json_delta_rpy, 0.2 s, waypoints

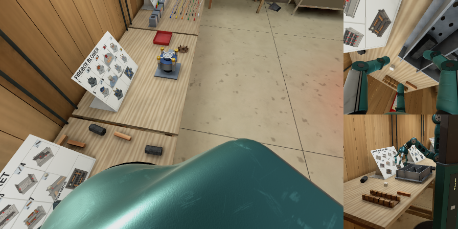R 226 308 150, -11 42 -90, -81 -56 -16, 95, tips 0 -37 152, 56 32 152, -57 33 152. Base. Camera 80 -46 784, 38 -35 -86, -67 -74 0

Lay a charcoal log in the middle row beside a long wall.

{"arm": {"position": {"x": -8.7, "y": 35.0, "z": 0.0}, "rotation": {"roll": -4.1, "pitch": -5.8, "yaw": 1.7}, "thumb": {"thumb_x": 0.0, "thumb_y": 0.1, "thumb_z": 0.0}, "index": {"index_x": 0.0, "index_y": 0.4, "index_z": -0.1}, "middle": {"middle_x": 0.1, "middle_y": 0.4, "middle_z": -0.1}}, "base": {"forward": 0.4, "left": 0.0, "turn_left": 0.0}}
